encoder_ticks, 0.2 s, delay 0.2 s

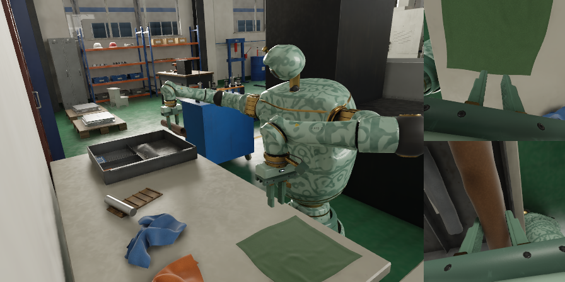R joints 119 97 -89 81 -144 134 23, 359 -660 153, -1 0 -100, -100 -2 1, 36. L joints 127 55 -107 124 133 -102 -1, 440 230 130, 0 0 -100, 99 -15 0, 24. Torso joints 212. Base. Camera 950 751 570, -48 -81 -32, -85 53 -7
3397,3147,1039,2972,411,3570,2310,36,3490,2677,835,3455,3567,886,2040,24,212,0,0,2048

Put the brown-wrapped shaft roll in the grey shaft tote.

3396,3144,1041,2970,409,3573,2309,0,3489,2676,835,3453,3566,887,2038,24,212,17,-3,2048
